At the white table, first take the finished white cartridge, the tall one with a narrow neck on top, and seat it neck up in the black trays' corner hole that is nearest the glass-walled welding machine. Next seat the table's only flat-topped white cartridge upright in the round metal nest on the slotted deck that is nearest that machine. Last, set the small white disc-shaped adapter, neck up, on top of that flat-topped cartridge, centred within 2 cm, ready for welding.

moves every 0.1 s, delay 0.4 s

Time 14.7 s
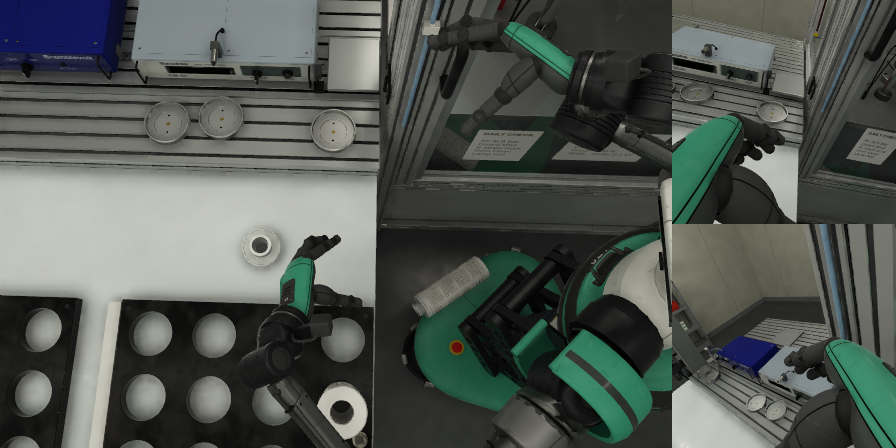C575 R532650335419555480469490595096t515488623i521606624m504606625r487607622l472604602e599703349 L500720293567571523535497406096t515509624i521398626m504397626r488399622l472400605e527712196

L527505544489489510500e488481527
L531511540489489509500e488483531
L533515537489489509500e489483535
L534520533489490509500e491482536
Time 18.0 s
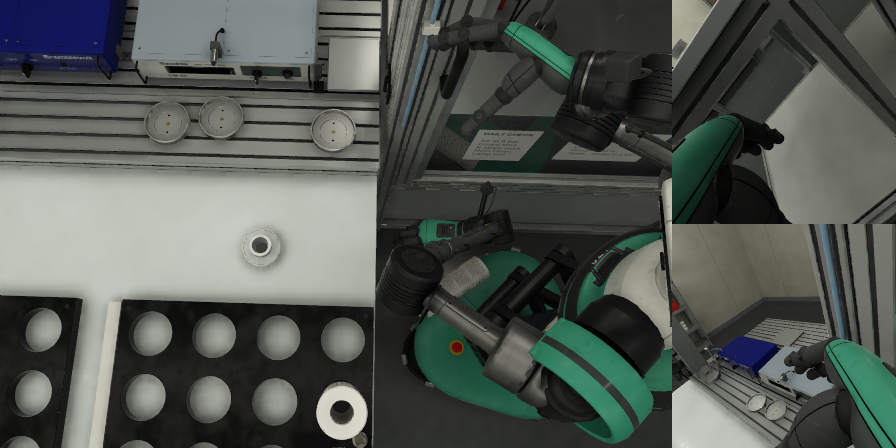C575 R532650335419555480469490595096t515488623i521606624m504606625r487607622l472604602e599703349 L548821324478597488596520482096t515513623i521396625m504394625r488393622l472395602e527729286

L524514510500505493500e506524496
L531517513500506492500e509531494
L536518514500507491500e512537491
L538520513500507490500e514541488
L537520511500506490500e517542485
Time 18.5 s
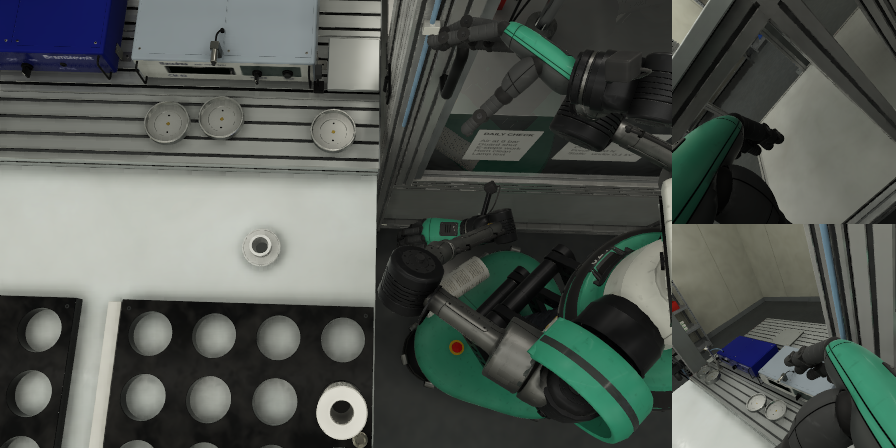C575 R532650335419555480469490595096t515488623i521606624m504606625r487607622l472604602e599703349 L554824326481598488596516478096t515513623i521396625m504394625r488393622l472395602e529735286

L535521509500505491500e521543482
L530521505499504492500e523542478
L525522500498503493500e524539476
L519522496498502495500e525534476
